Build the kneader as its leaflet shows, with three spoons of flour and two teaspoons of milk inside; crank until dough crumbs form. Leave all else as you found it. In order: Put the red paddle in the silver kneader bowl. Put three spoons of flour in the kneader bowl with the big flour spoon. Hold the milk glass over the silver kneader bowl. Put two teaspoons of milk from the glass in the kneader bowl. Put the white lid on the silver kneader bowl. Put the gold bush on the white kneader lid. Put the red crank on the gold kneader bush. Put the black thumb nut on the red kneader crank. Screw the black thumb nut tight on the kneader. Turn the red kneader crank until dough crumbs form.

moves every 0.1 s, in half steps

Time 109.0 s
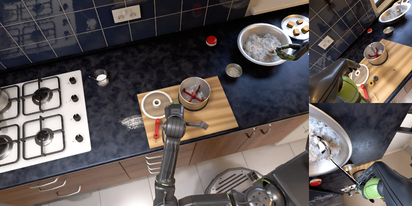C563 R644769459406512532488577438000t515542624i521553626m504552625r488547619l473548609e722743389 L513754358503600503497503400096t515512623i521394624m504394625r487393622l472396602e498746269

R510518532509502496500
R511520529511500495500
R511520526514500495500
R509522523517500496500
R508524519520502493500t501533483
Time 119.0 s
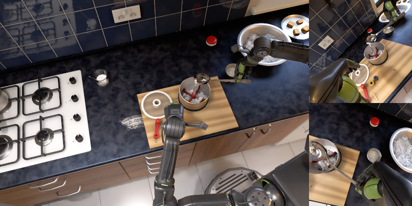C563 R586767414483580443499557582000t515541624i522553626m504552625r488548620l473548609e670721402 L512754358503600503497503400096t515512623i521394624m504394625r487393622l472396602e498746269

hold
hold
hold
hold
R508496511e499494498
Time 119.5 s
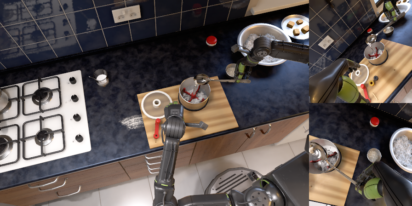C563 R586767414483580443499557582000t515541624i522553626m504552625r488548620l473548609e670721402 L512754357503600503497503400096t515512623i521394624m504394625r487393622l472396602e498746269

R514494522t500533483m501497498
R517492527
R522494524497506502500
R534494510487522502500
R549494497477538502500
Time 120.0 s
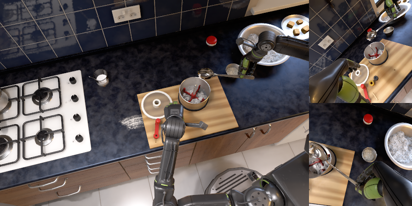C563 R592766419475576440507563577000t515541624i522553626m504552625r488548619l473548609e673721402 L512754358503600503497503400096t515512623i521394624m504394625r487393622l472396602e498746269

R556490492471548504500
R555486490466552504500
R550482494465554503500e554506496
R543480499465554503500e551504493
R537474503465554503500e546504492
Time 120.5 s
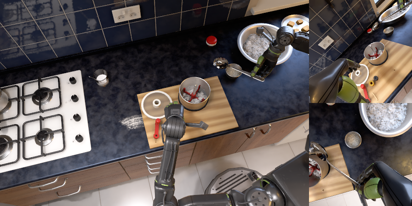C563 R603761418441555441536583542000t515541624i522553626m504552625r488548619l473548609e689723401 L512754358503600503497503400096t515512623i521394624m504394625r487393622l472396602e498746269

R532474507465554503500
R529474516466554504500
R529476526466554504500
R534484540466554504500
R536492550467554506500
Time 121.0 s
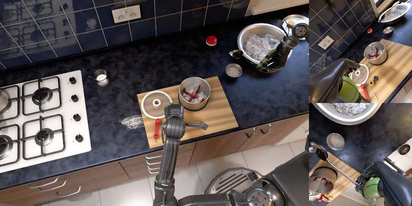C563 R611755426414536464541591491000t515541624i522553626m504552625r488548619l473548609e700726399 L512754358503600503497503400096t515512623i521394624m504394625r487393622l472396602e498746269

R539496561469556508500
R537494569469554508500e519512496
R536494578467554509500e510506497
R537496582467554506500
R541498591467556506500
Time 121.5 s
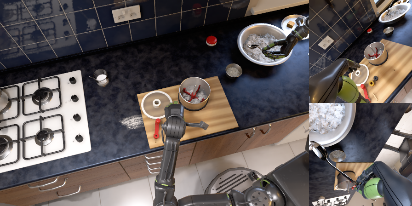C563 R621754449403524505518582446000t515541624i522553626m504552625r488548619l473548609e705729398 L513754358503600503497503400096t515512623i521394624m504394625r487393622l472396602e498746269

R540498590470552507500t501533483i496471484
R526498557483532504500
hold
R500496497
hold
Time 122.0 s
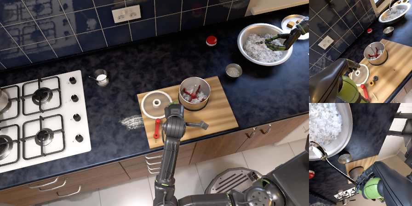C563 R626754460405523521504576435000t515541624i522553626m504552625r488548619l473548609e703731399 L513754358503600503497503400096t515512623i521394624m504394625r487393622l472396602e498746269

hold
hold
R499496498
R498496497
R497496495500502500500
hold
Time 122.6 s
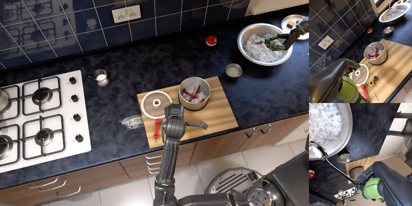C563 R625754460405523521504576435000t515541624i522553626m504552625r488548619l473548609e703731399 L513754358503600503497503400096t515512623i521394624m504394625r487393622l472396602e498746269

hold
hold
R503524505
R507550513498500501500
R509560516
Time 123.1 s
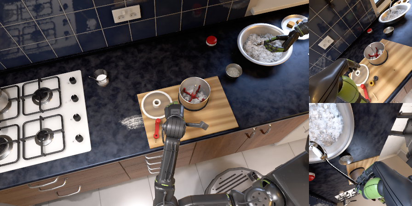C563 R626759461405523522503576435000t515541624i522553626m504552625r488548619l473548609e703733399 L513754358503600503497503400096t515512623i521394624m504394625r487393622l472396602e498746269

R506554515498502501500
R506548518501502502500t502533482
R505540521506500501500
R506530525509500499500
R505520528510502497500
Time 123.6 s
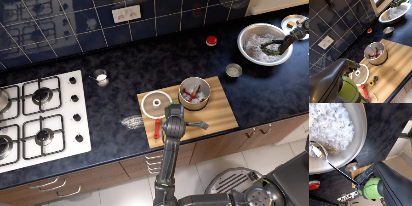C563 R627772467405522523503577437000t515541624i522553626m504552625r488548619l473548609e699739402 L513754358503600503497503400096t515512623i521394624m504394625r487393622l472396602e498746269

R505518528513502498500
R506518525518500497500
R505522521520500498500
R504524519522500496500
R504526512527502496500
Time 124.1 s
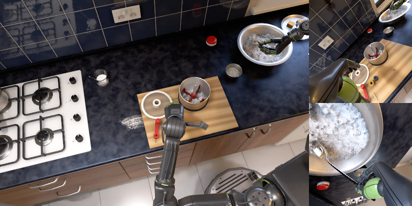C563 R628779475406520526505586450000t515541624i522553626m504552625r488548619l473548609e697742402 L513754358503600503497503400096t515512623i521394624m504394625r487393622l472396602e498746269

R503526505529502496500
R502524496532502497500
R500520490534502496500
R499510488532502497500
R499498488530500498500
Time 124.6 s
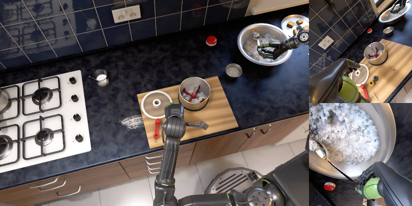C563 R628785475407515533508597477000t515541624i522553626m505552625r488548619l473548609e708744398 L513754358503600503497503400096t515512623i521394624m504394625r487393622l472396602e498746269

R499492488530500498500
R499488488532500497500
R497488482534500496500
R497490475535500494500
R497492472535500494500
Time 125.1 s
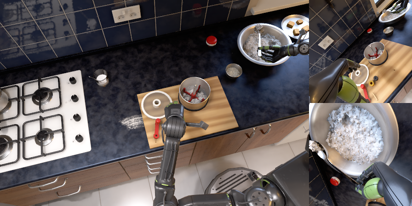C563 R628783471407509537512599508000t515541624i522553626m505552625r488548619l473548609e717743393 L513754358503600503497503400096t515512623i521394624m504394625r487393622l472396602e498746269

R497490475536500496500
R496492478538500495500
R497492482535500494500
R499494488522500496500
hold
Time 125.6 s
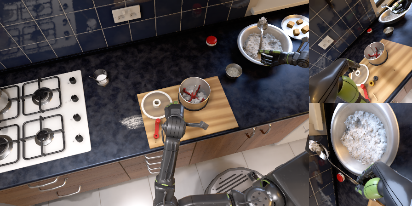C563 R627781466408502538517592536000t515541624i522553626m505552625r488548619l473548609e722742389 L513754358503600503497503400096t515512623i521394624m504394625r487393622l472396602e498746269

hold
hold
hold
hold
Rt503533483i496470483
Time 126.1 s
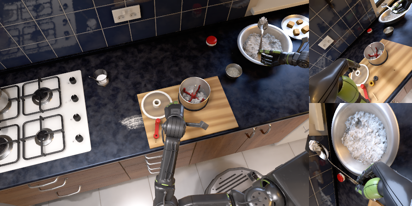C563 R627781466408502538517592536000t515541624i522553626m505552625r488548619l473548609e722742389 L513754358503600503497503400096t515512623i521394624m504394625r487393622l472396602e498746269

R508496494504496499500
R531492488509486496500
R553490482511476492500
R555488478514472492500
R539488472513472493500
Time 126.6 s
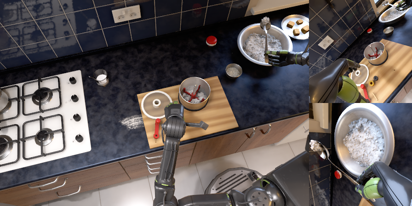C563 R636780462403504524515588545000t516541624i522553626m505552625r488547619l473548609e729744383 L513754358503600503497503400096t515512623i521394624m504394625r487393622l472396602e498746269

R505492462508470497500
R477494455504468499500
R463498452502470499500
R461498452502470499500
R460498455502470499500
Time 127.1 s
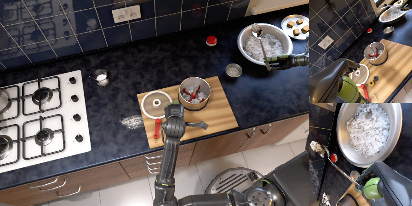C563 R630779450400505496503586550000t516541624i522553626m505552625r488547619l473548609e729745383 L512754358503600503497503400096t515512623i521394624m504394625r487393622l472396602e498746269

R461498459500470500500e481498521
R460498462500470500500e476498525
R457500464503470500500e470502524
R454502464500470500500e467504526
R456500465500470500500e463506527
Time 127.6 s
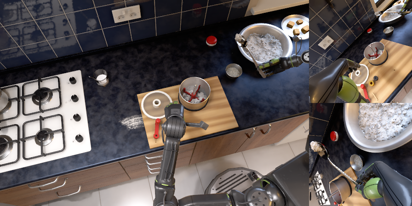C563 R619780439405505468489587549000t516541624i522553626m505552625r488547619l473548609e722745389 L513754358503600503497503400096t515512623i521394624m504394625r487393622l472396602e498746269

R455500468500470500500e459504529
R453500472501470502500
R450498474501470502500
R449498473500472500500
R447498474500472500500t502533483r500498499
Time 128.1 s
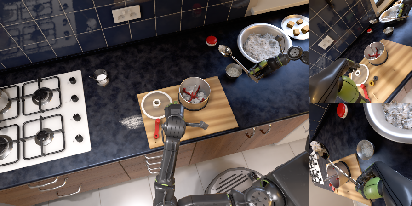C563 R605780431418505443475587543000t516541624i522553626m505552625r488547619l473548609e710747397 L513754358503600503497503400096t515512623i521394624m504394625r487393622l472396602e498746269

R445500478500470500500
R442498480500470500500
R443498479502472499500
R451500476502474499500
R462500471498478497500
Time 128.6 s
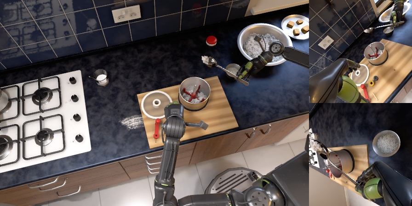C563 R591781424437506423466587535000t516541624i522553626m505552625r488547619l473548609e690749404 L512754358503600503497503400096t515512623i521394624m504394625r487393622l472396602e498746269

R476500466497482492500
R484498464497484492500
R488498462497486492500
R492496464499488488500
R495492476510492483500
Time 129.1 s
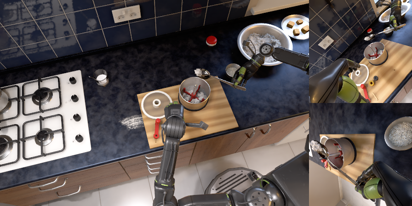C563 R586781415450508414469591527000t516541624i522553626m505552625r488547619l473548609e681748406 L512754358503600503497503400096t515512623i521394624m504394625r487393622l472396602e498746269

R500486486522494479500
R503482493533496477500
R500478497540498474500
R499478498542498473500
R498478497542498473500
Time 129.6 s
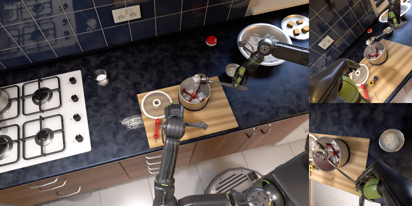C563 R585778413459545420490584553000t516541624i522553626m505552625r488547619l473548609e678734405 L512754357503600503497503400096t515512623i521394624m504394625r487393622l472396602e498746269

R498478497546496472500
R499478498552492473500
R498478497555490473500e460430479
R496476498557488474500
R495476496559488473500
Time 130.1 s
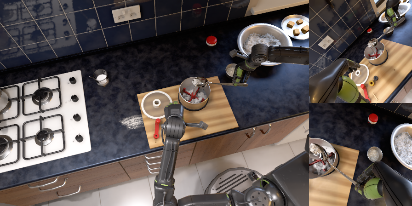C563 R585775414482585451503550586000t516541624i522553626m505552624r488548619l473548609e669716400 L512754358503600503497503400096t515512623i521394624m504394625r487393622l472396602e498746269

R495478493560488474500
R495480489560486474500
R493482487560486474500e440448457
R495482486559486473500e438466461
R495484486553488477500e445486471
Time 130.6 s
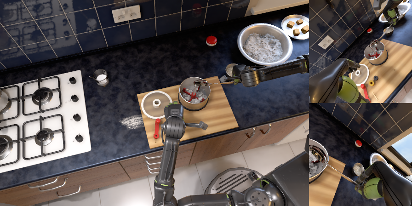C563 R584770414512599505498496600000t515541624i522553626m505552625r488548619l473548609e654702391 L512754357503600503497503400096t515512623i521394624m504394625r487393622l472396602e498746269

R497492492531492488500e468496486
R504494502503500500500
R511492512474508511500t502534482r501495498
R513490518455512520500
R514488520449514524500
